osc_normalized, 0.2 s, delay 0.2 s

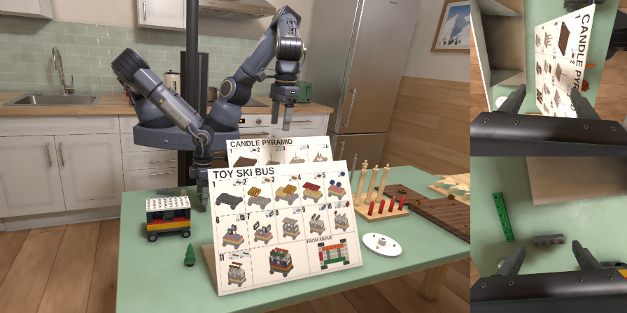R 403 94 811, 0 0 -100, 96 29 0, 82. L 432 340 1099, 0 0 -100, -97 -25 0, 78. Base. Camera 1308 158 1298, -94 5 -34, 3 100 6

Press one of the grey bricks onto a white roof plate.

[-0.006, -0.003, -0.089, 0.000, 0.000, 0.000, -0.49, 0.000, 0.000, 0.000, 0.000, 0.000, 0.000, -0.41, 0.000, 0.000, 0.000]
